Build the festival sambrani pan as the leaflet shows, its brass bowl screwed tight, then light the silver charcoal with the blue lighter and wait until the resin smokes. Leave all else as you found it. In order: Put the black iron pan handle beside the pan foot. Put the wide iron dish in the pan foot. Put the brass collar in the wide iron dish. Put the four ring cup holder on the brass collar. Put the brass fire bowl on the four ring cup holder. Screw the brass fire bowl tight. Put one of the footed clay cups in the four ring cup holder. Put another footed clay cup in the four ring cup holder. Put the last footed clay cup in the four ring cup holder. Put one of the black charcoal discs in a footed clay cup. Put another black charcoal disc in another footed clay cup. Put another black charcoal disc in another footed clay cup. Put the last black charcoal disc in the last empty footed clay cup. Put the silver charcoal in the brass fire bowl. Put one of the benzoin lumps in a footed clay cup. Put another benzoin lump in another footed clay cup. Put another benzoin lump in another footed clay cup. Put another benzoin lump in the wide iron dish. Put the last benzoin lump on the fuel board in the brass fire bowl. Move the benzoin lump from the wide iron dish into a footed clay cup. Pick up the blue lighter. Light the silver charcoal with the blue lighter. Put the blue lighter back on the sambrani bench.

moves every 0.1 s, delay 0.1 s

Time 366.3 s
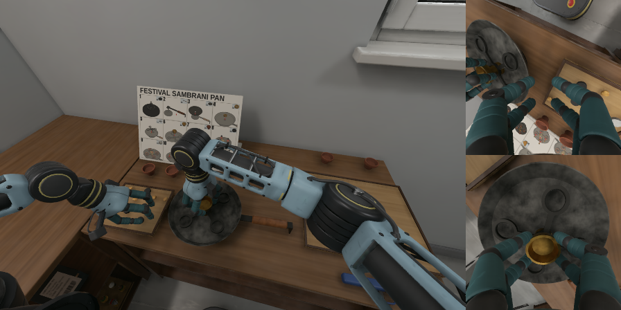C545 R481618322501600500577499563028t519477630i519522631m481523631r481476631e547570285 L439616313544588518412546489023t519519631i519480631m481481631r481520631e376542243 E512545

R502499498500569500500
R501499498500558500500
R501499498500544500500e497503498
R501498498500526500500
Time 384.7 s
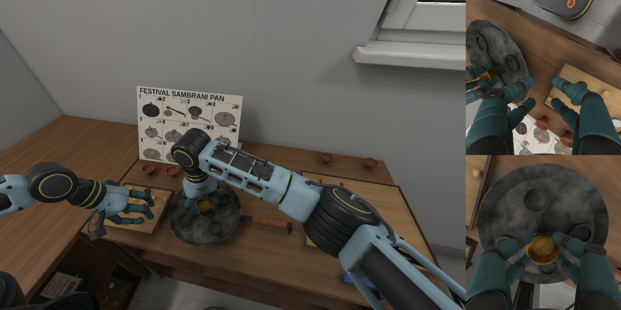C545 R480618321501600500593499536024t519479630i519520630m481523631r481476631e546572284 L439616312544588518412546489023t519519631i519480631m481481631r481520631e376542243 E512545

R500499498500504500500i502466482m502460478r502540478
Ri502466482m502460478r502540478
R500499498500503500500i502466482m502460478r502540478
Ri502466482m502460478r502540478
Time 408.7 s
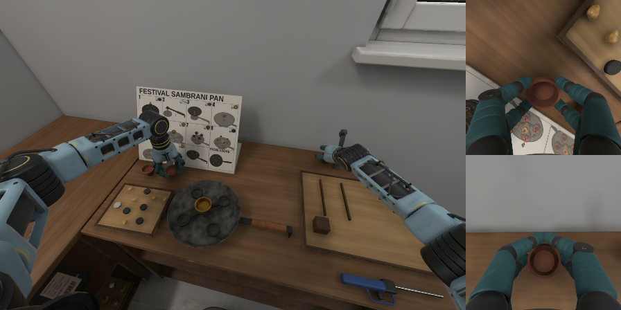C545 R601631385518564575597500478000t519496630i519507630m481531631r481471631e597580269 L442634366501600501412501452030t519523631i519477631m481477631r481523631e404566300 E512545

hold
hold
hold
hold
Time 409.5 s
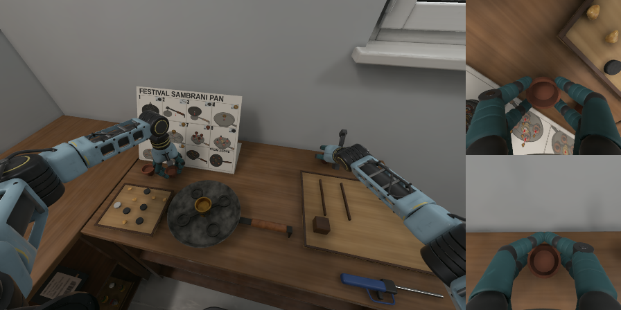C545 R601631385518564575597499478000t519496630i519507630m481531631r481471631e597579269 L442634366501600501412501452030t519523631i519477631m481477631r481523631e404566300 E512545

R500484496 L501487498
R499478495 L501482497
R498472493e513490496 L500476496
R495468492e515488495 L501472495
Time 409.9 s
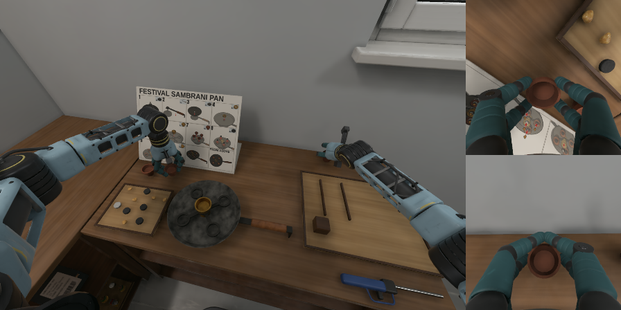C545 R601625384518564575597499477000t519496630i519507630m481531631r481471631e600578268 L442629366501600501412501452030t519523631i519477631m481477631r481523631e402565300 E512545

R490470489500497500500 L501468494e496488501
R485475486500493500500 L502467493t499492497i501512496m501511497r501488496
R479483483500487501500 L506468490t499491497i501514496m501513496r501486495
R475488481500483501500 L511471487t500490497i501516495m501515496r501484495
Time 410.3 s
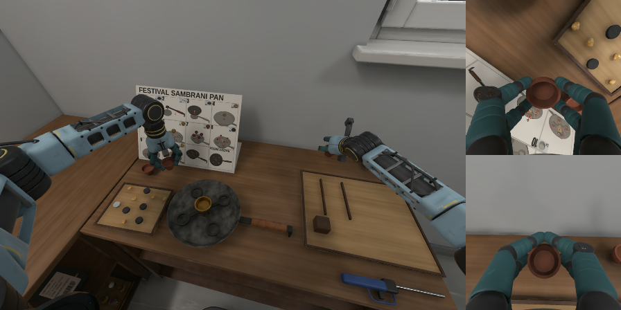C545 R598616381515564576598499482000t519496630i519507630m481530631r481471631e604574265 L442619364501600501412502452030t519523631i519477631m481477631r481522631e401561299 E512545

R471493479500480500500 L516478482t500490497i501517495m501516495r501484495
R468495477500478500500 L520485479499501500500i501517495m501516495r501484495
R467496476499478500500 L523492476i501516495m501516495r501484495
R466495475499478501500 L524496476i501516495m501516495r501484495
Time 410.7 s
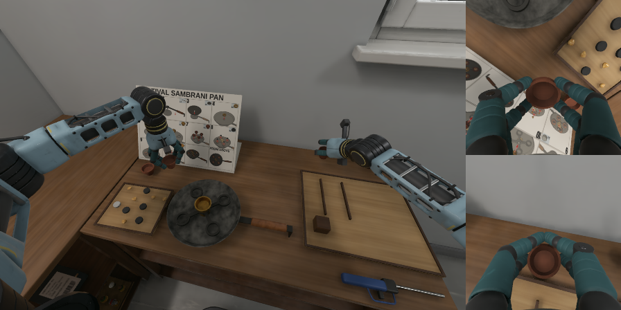C545 R588614375498564577600499503000t519496630i519507630m481530631r481471631e610573260 L447612359501600501412501452030t519523630i519477631m481477631r481522631e399559298 E512545

R465495476500478501500 L525498475500501500500
R464496476500478501500 L525499475
R464496476500478500500 L526499474500502500500
R464496477500478500500 L526499475
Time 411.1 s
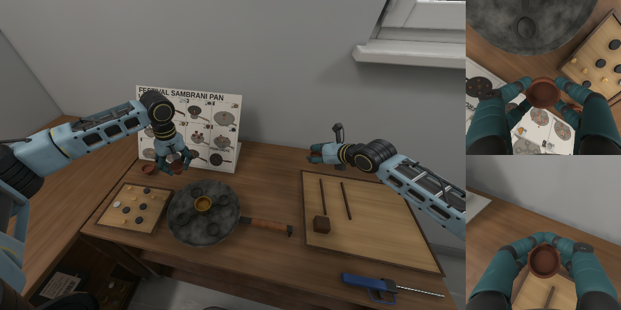C545 R576612368480564574596499527000t519496630i519507630m481530631r481471631e613572256 L456611351501600501412501453030t519523630i519477631m481477631r481522631e399559298 E512545

R464495477500478500500e503494497 L526499475
R465495477500478501500 L525499475499501500500
R466495478500479501500 L524499475
R468495479500479501500 L522499477499501499500
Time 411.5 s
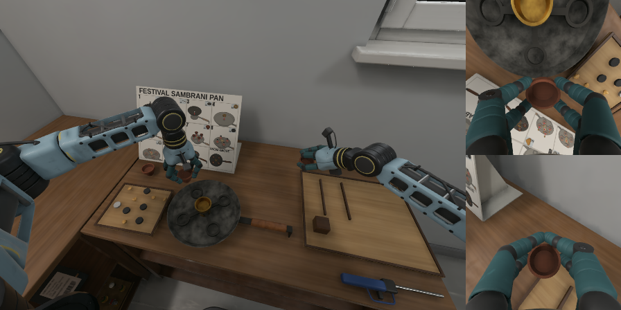C545 R564612361463564567587499549000t519496630i519507630m481530631r481471631e615571254 L464612343500600501411501455029t519523630i519477631m481477631r481522631e400560299 E512545

R471495481500481501500 L520501479500501499500
R474496483500483500500 L517503483
R478497485499487500500 L512507488500501500500
R482497488499489500500 L506509493
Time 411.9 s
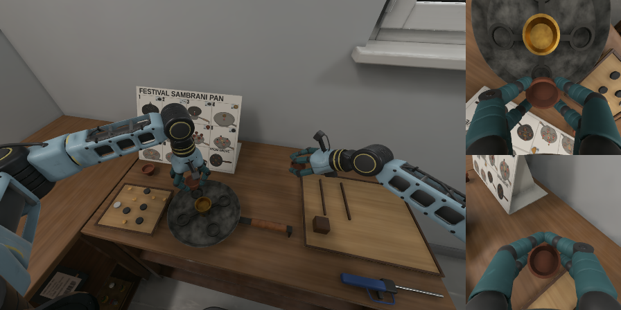C545 R555611355450564558575499566000t519496630i519507630m481530631r481471631e615572254 L470613337501600501410501456029t519523630i519477631m481477631r481522631e402561300 E512545

R487497491500492500500 L502509497
R491498493500494500500 L500506498
L500503499
R497499497
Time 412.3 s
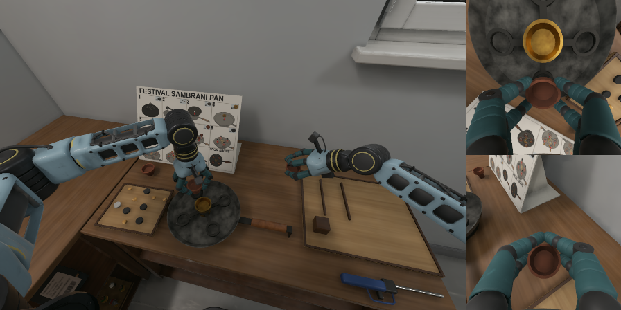C545 R550610352445564553569499573000t519496630i519507630m481530631r481471631e614572254 L471616336501600501410501456029t519523630i519477631m481477631r481522631e403563301 E512545

L500500499
hold
hold
hold
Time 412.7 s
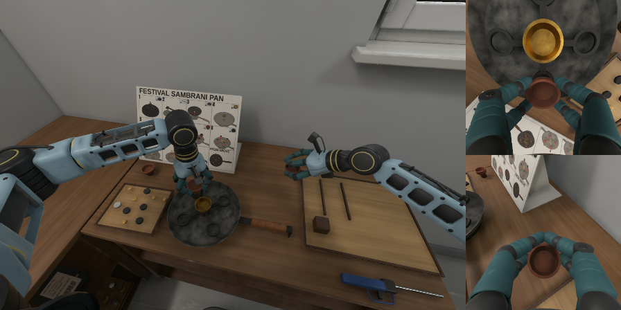C545 R550610352444564552568499573000t519496630i519507630m481530631r481471631e614572254 L471616336501600501410501456029t519523630i519477631m481477631r481522631e403563301 E512545

hold
hold
hold
Li501517495m501516495r501484495
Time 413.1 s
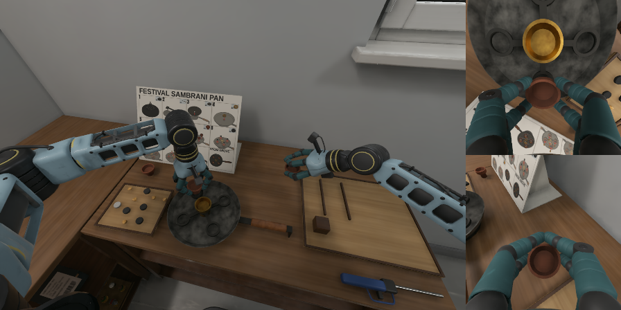C545 R550610352444564552568500573000t519496630i519507630m481530631r481471631e614572254 L471616336501600501410501456029t519523630i519477631m481477631r481522631e403563301 E512545

hold
hold
hold
hold
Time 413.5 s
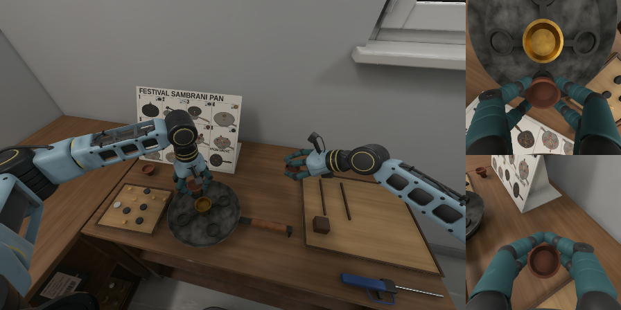C545 R550610352444564552568500573000t519496630i519507630m481530631r481471631e614572254 L471616336501600501410501456029t519523630i519477631m481477631r481522631e403563301 E512545

hold
hold
hold
hold
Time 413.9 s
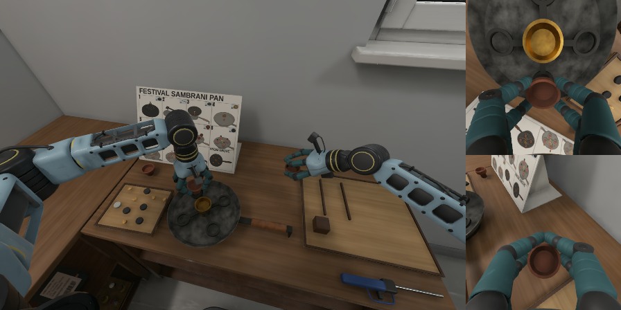C545 R550610352444564552568500573000t519496630i519507630m481530631r481471631e614572254 L471616336501600501410501456029t519523630i519477631m481477631r481522631e403563301 E512545

hold
hold
hold
hold
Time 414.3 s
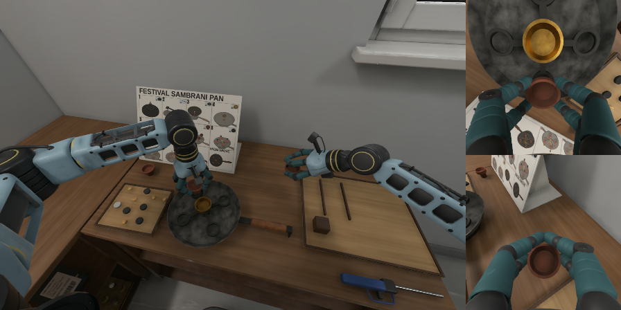C545 R550610352444564552568500573000t519496630i519507630m481530631r481471631e614572254 L471616336501600501410501456029t519523630i519477631m481477631r481522631e403563301 E512545

hold
Li501517494m501516495r501484495
Li501517494m501516495r501484495
Li501517494m501516495r501484495
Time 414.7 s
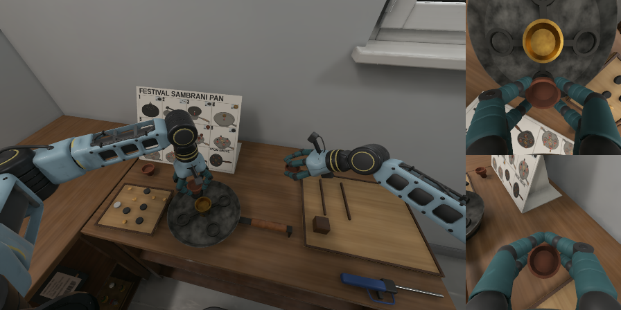C545 R550610352444564552568500573000t519496630i519507630m481530631r481471631e614572254 L471616336501600501410501456029t519523630i519477631m481477631r481522631e403563301 E512545

Li501517495m501516495r501484495
Li501516495m501516495r501484495
Li501516495m501516495r501484495
Li501517494m501516495r501484495
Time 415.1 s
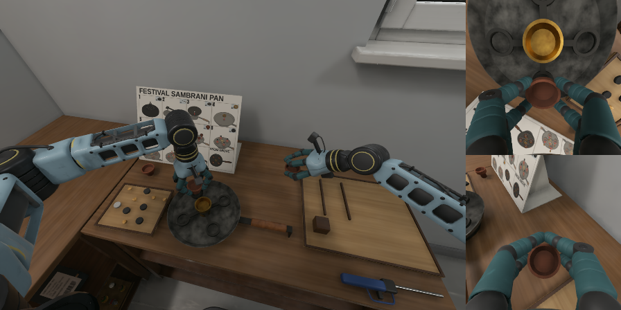C545 R550610352444564552568500573000t519496630i519507630m481530631r481471631e614572254 L471616336501600501410501456029t519523630i519477631m481477631r481522631e403563301 E512545

Li501517494m501516495r501484495
Li501517494m501516495r501484495
Li501516495m501516495r501484495
Li501516495m501516495r501484495
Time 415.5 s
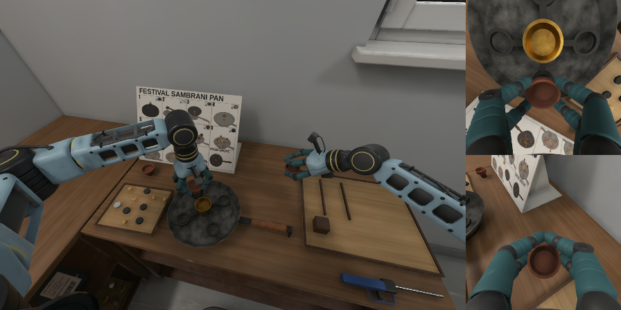C545 R550610352444564552568500573000t519496630i519507630m481530631r481471631e614572254 L471616336501600501410501456029t519523630i519477631m481477631r481522631e403563301 E512545

Li501516495m501516495r501484495
Li501517495m501516495r501484495
Li501517495m501516495r501484495
Li501517494m501516495r501484495
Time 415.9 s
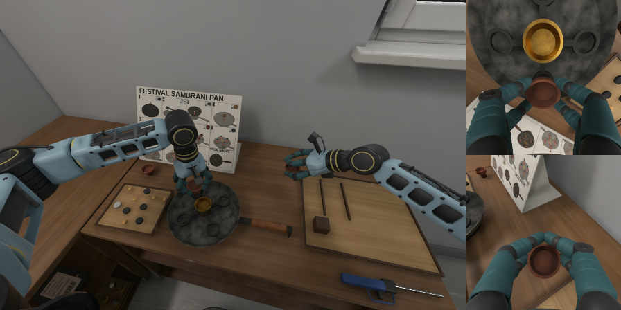C545 R550610352444564552568500573000t519496630i519507630m481530631r481471631e614572254 L471616336501600501410501456029t519523630i519477631m481477631r481522631e403563301 E512545

Li501517494m501516495r501484495
Li501517494m501516495r501484495
Li501517495m501516495r501484495
Li501516495m501516495r501484495
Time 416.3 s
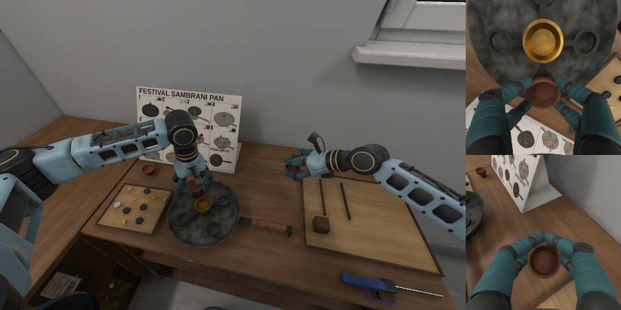C545 R550610352444564552568500573000t519496630i519507630m481530631r481471631e614572254 L471616336501600501410501456029t519523630i519477631m481477631r481522631e403563301 E512545

Li501517495m501516495r501484495
Li501517494m501516495r501484495
Li501517494m501516495r501484495
Li501517494m501516495r501484495
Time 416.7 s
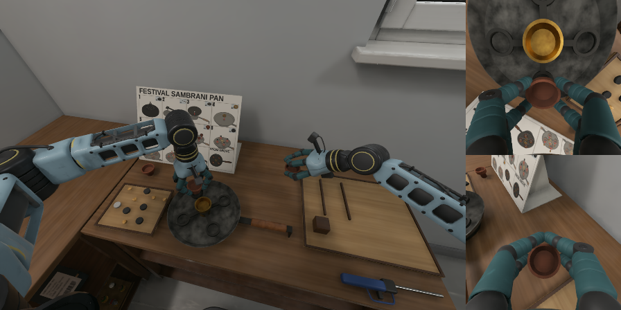C545 R550610352444564552568500573000t519496630i519507630m481530631r481471631e614572254 L471616336501600501410501456029t519523630i519477631m481477631r481522631e403563301 E512545

Li501517495m501516495r501484495
Li501517495m501516495r501484495
Li501517495m501516495r501484495
Li501517494m501516495r501484495
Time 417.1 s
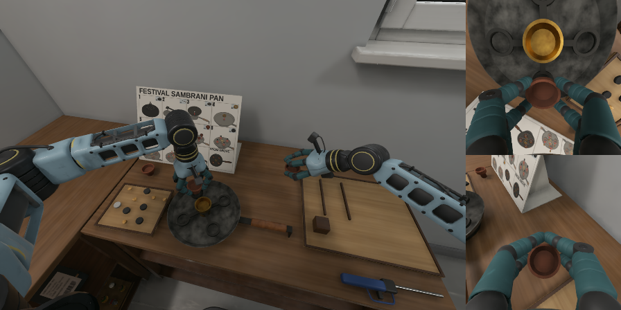C545 R550610352444564552568500573000t519496630i519507630m481530631r481471631e614572254 L471616336501600501410501456029t519523630i519477631m481477631r481522631e403563301 E512545

Li501517494m501516495r501484495
Li501517494m501516495r501484495
Li501517495m501516495r501484495
Li501517495m501516495r501484495
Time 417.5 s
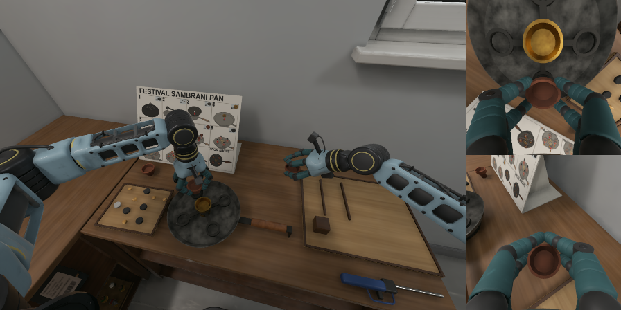C545 R550610352444564552568500573000t519496630i519507630m481530631r481471631e614572254 L471616336501600501410501456029t519523630i519477631m481477631r481522631e403563301 E512545

Li501517495m501516495r501484495
Li501517494m501516495r501484495
Li501517494m501516495r501484495
Li501517494m501516495r501484495
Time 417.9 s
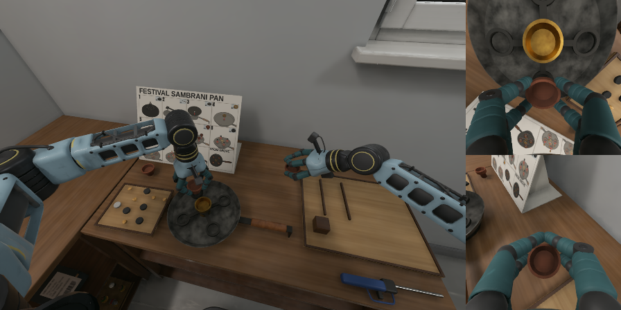C545 R550610352444564552568500573000t519496630i519507630m481530631r481471631e614572254 L471616336501600501410501456029t519523630i519477631m481477631r481522631e403563301 E512545

L500500499i501517495m501516495r501484495
L500501499i501517495m501516495r501484495
L500503498i501517495m501516495r501484495
L500504498i501517494m501516495r501484495
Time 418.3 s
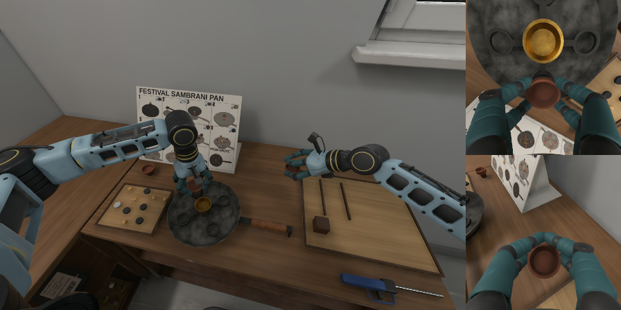C545 R550610352444564552568500573000t519496630i519507630m481530631r481471631e614572254 L471616336501600501410501456029t519523630i519477631m481477631r481522631e403563301 E512545

L500506498i501517494m501516495r501485495
L499506499i501517494m501516495r501485495
L500507499i501517495m501516495r501484495
L500506499i501517495m501516495r501484495
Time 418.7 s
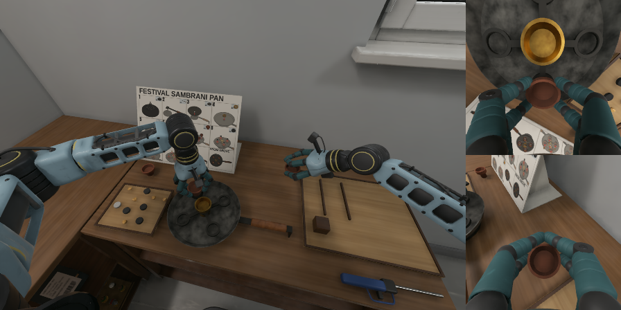C545 R550610352444564552568500573000t519496630i519507630m481530631r481471631e614572254 L471618335501600501410501456029t519523630i519477631m481477631r481522631e403564300 E512545

L500507499i501517495m501516495r501484495
L500506499i501517494m501516495r501485495
L499506499i501517494m501516495r501485495
L499506499i502517494m502516495r502484495
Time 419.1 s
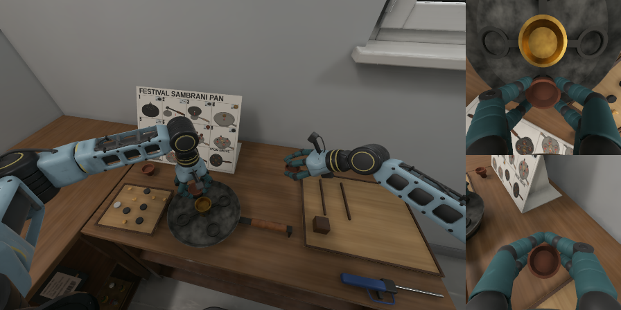C545 R550610352444564552568500573000t519496630i519507630m481530631r481471631e614572254 L471621335501600501410501456029t519523630i519477631m481477631r481522631e403564300 E512545

L499505499i502517494m502516494r502484495
L500504499i502517495m502516495r502484495
L500499499i502516495m502516495r502484495
Li502516495m502516495r502484495
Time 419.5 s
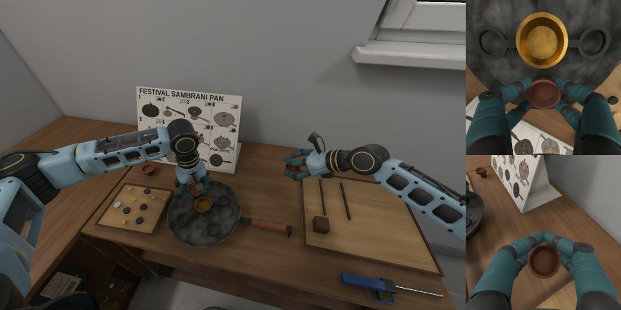C545 R550610352444564553568499573000t519496630i519507630m481530631r481471631e614572254 L471622336501600501410501456029t519523630i519477631m481477631r481522631e403565300 E512545

Li502516495m502516495r502484495
Li502516495m502516495r502484495
Li502516495m502516495r502484495
Li502516495m502516495r502484495
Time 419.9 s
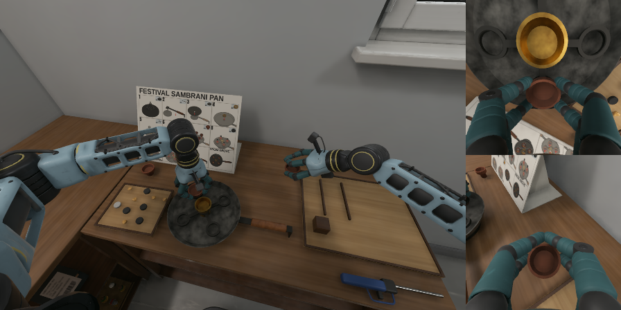C545 R550610352444564552568500573000t519496630i519507630m481530631r481471631e614572254 L471622335501600501410501456029t519523630i519477631m481477631r481522631e403565300 E512545

Li502516495m502516495r502484495
Li502516495m502516495r502484495
Li502516495m502516495r502484495
Li502516495m502516495r502484495
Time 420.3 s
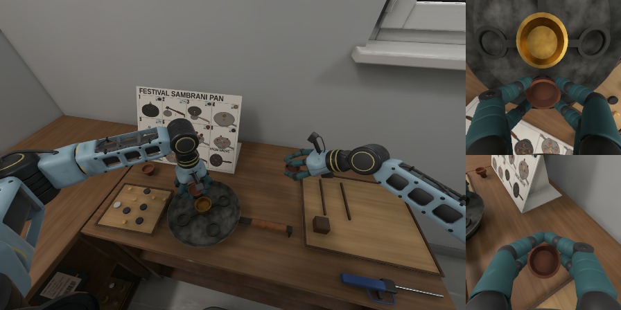C545 R550610352444564552568500573000t519496630i519507630m481530631r481471631e614572254 L471622335501600501410501456029t519523630i519477631m481477631r481522631e403565300 E512545

Li502516495m502516495r502484495
Li502516495m502516495r502484495
Li502516495m502516495r502484495
Li502516495m502516495r502484495
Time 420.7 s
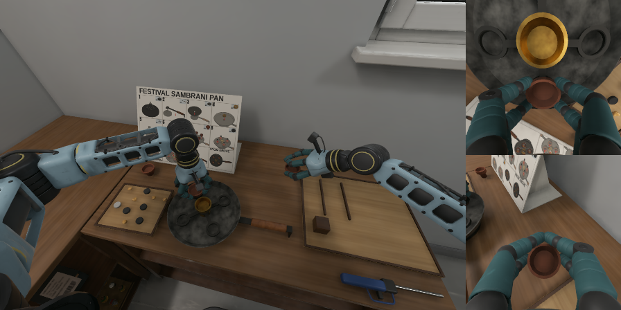C545 R550610352444564552568500573000t519496630i519507630m481530631r481471631e614572254 L471622335501600501410501456029t519523630i519477631m481477631r481522631e403565300 E512545

Li502517495m502516495r502484495
Li502517495m502516495r502484495
Li502517494m502516495r502484495
Li502517494m502516495r502484495
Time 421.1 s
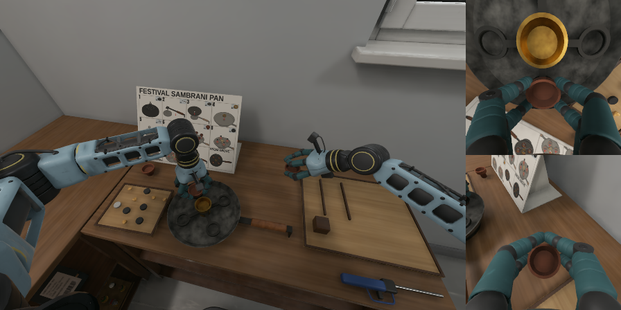C545 R550610352444564552568500573000t519496630i519507630m481530631r481471631e614572254 L471622335501600501410501456029t519523630i519477631m481477631r481522631e403565300 E512545

Li502517494m502516495r502484495
Li502517495m502516495r502484495
Li502517495m502516495r502484495
Li502517495m502516495r502484495
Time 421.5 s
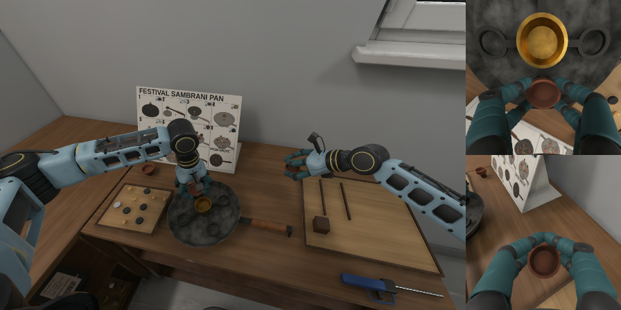C545 R550610352444564552568500573000t519496630i519507630m481530631r481471631e614572254 L471622335501600501410501456029t519523630i519477631m481477631r481522631e403565300 E512545

Li502517494m502516495r502484495
Li502517494m502516495r502484495
Li502517494m502516495r502484495
Lt499491498i502517494m502516495r502484495
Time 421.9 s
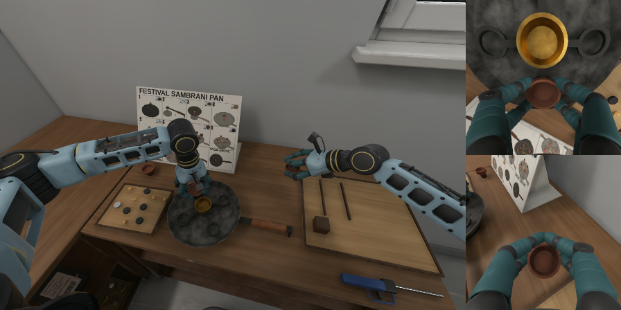C545 R550610352444564552568500573000t519496630i519507630m481530631r481471631e614572254 L471622335501600501410501456029t519523630i519477631m481477631r481522631e403565300 E512545

Li502517494m502516495r502484495
Li502517494m502516495r502484495
Li502516494m502516495r502484495
Li502516495m502516495r502484495
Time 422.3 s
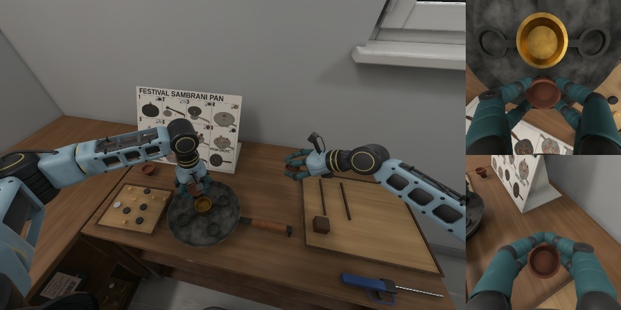C545 R550610352444564552568500573000t519496630i519507630m481530631r481471631e614572254 L471622335501600501410501456029t518523631i519478631m481477631r481522631e403565300 E512545

Li502516495m502515495r502484495
Li502516495m502515495r502484495
Li502516495m502516495r502484495
Li502516495m502516495r502484495
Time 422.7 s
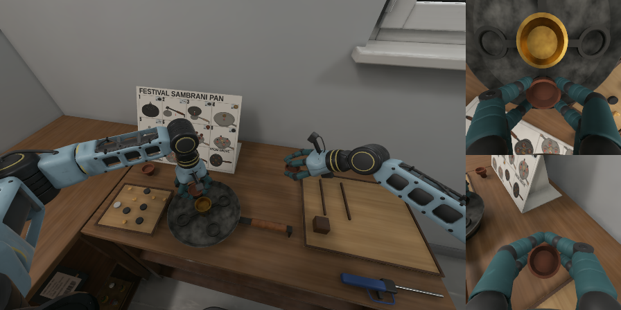C545 R550610352444564552568500573000t519496630i519507630m481530631r481471631e614572254 L471622335501600501410501456029t518523631i519478631m481477631r481522631e403565300 E512545

Li502516495m502516495r502484495
Li502516495m502515495r502484495
Li502516495m502515495r502484495
Li502515495m502514495r502486495
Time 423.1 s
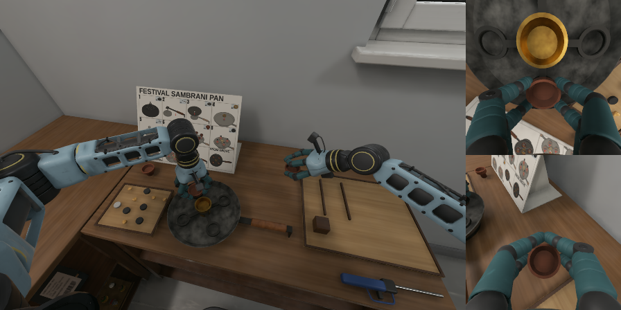C545 R550610352444564552568500573000t519496630i519507630m481530631r481471631e614572254 L471622335501600501410501456029t518523631i519477631m481477631r481522631e403565300 E512545

Lt500496499i501507498m501506498r501493498
Lt500501500i500499500m500499500r500501500
Lt500503500i500497500m500497500r500503500
Lt500505500i500496500m500496500r500504500
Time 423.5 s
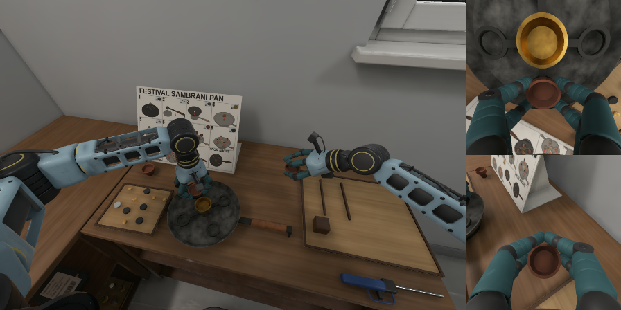C545 R550610352444564552568500573000t519496630i519507630m481530631r481471631e614572254 L471622335501600501410501456032t519524631i519476631m481476631r481524631e403565300 E512545

L500500499t500512500i500488500m500488500r500513500
Li500488500r500512500
Lt500507500i500492500m500492500r500508500
Lt500502500
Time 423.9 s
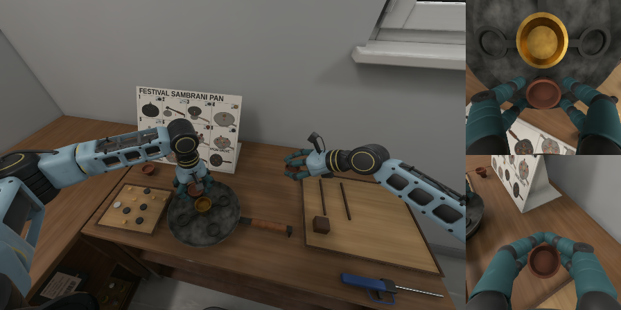C545 R550610352444564552568500573000t519496630i519507630m481530631r481471631e614572254 L471622335501600501410501456055t519536631i519465631m481465631r481535631e403565300 E512545

hold
L500499499
R497499497500499500500 L500495499
R493499495500497500500 L500490499
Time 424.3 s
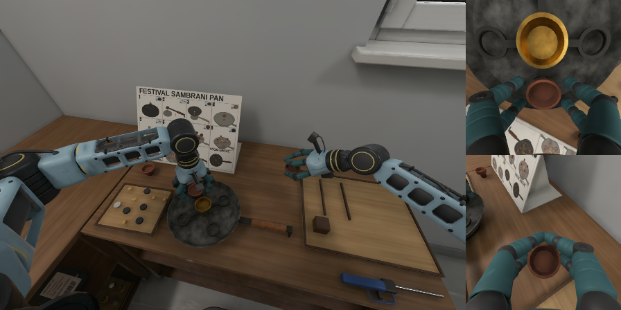C545 R550610352444564552568500573000t519496630i519507630m481530631r481471631e614572254 L471622335501600501410501456055t519536631i519464631m481464631r481536631e403565300 E512545

R486499492500493500500 L499482499
R480499489500490500500 L498474500
R474498487500487500500 L492473504500498500500
R471498485500486500500 L484477509500494500500
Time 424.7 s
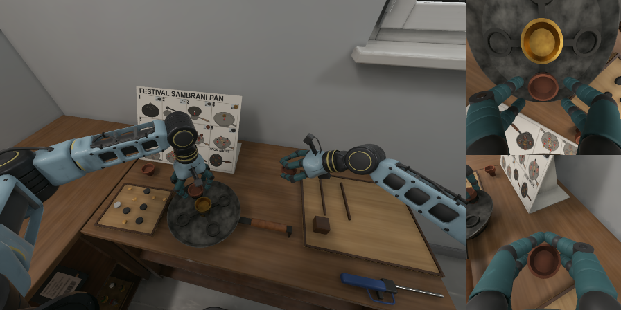C545 R545610350440564548562500578000t519496630i519507630m481530631r481471631e613573255 L471616336501600501410501456056t519536631i519464631m481464631r481536631e402563300 E512545

R470498484500485500500 L475485514500491500500
R469498484500485500500 L469493517500489500500
R469498484500485500500 L466498518500489500500
R469498484500485500500 L465501519500489500500
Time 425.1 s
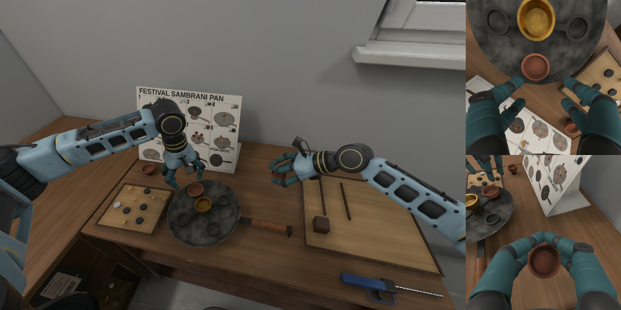C545 R533609344433565536547499588000t519496630i519507630m481530631r481471631e610574259 L462611341501600501416501446056t519536631i519464631m481464631r481536631e398561298 E512545

R469498484500485500500 L465502519500489500500
R469499485500485500500 L465502519500488501500
R468499486500485501500 L465502519500488501500
R468499486500486501500 L465501519500488501500
